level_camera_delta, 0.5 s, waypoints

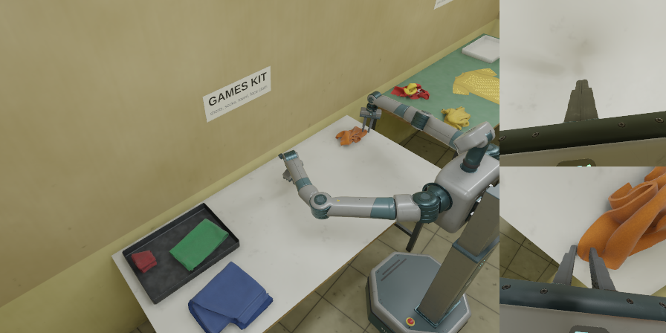R 688 1610 1962, -5 100 1, -97 -5 25, 26. L 170 1566 1465, 14 96 23, 64 -26 72, 0. Base. Camera 1625, -4 70 72, 100 6 0

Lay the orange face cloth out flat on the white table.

R494502502500500499494 L500500500500500500504 B500500500
